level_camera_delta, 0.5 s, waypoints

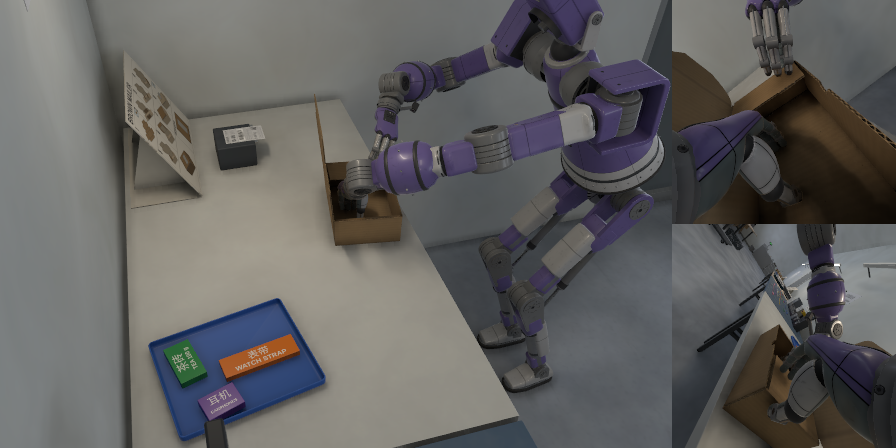R 109 973 1435, -39 87 -30, 10 -29 -95, 49, tips 15 15 124, 22 82 126, 4 78 125, -12 78 122. L 49 1045 1290, -1 100 -1, 20 -1 -98, 64, tips 15 -7 124, 21 -86 126, 4 -86 125, -13 -86 122. Base. Camera 1063, 0 64 77, 100 0 0

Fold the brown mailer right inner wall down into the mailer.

R497510497527497486498t500500500i499496499m500500500 L501509499497500499503t500500500i500502500m500493502r500500500 B500500500
